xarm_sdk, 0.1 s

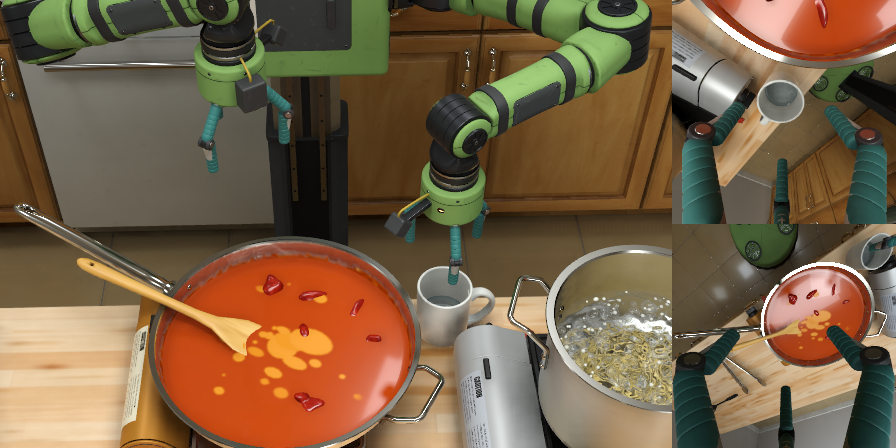R 433 -73 1300, 0 0 -100, 0 100 0, 102. L 448 201 1104, 1 0 -100, -44 -90 0, 96. Camera 1436 43 2192, -69 0 -72, 2 100 -1
right.set_servo_cartesian([432.8, -73.1, 1300.1, 180.0, 0.0, -179.9])
right.set_gripper_position(849)
left.set_servo_cartesian([448.5, 201.4, 1104.5, -180.0, -0.3, -26.2])
left.set_gripper_position(798)

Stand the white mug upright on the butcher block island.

right.set_servo_cartesian([432.7, -73.2, 1300.9, 180.0, 0.0, -180.0])
right.set_gripper_position(850)
left.set_servo_cartesian([433.7, 201.9, 1141.6, -180.0, 0.0, -26.2])
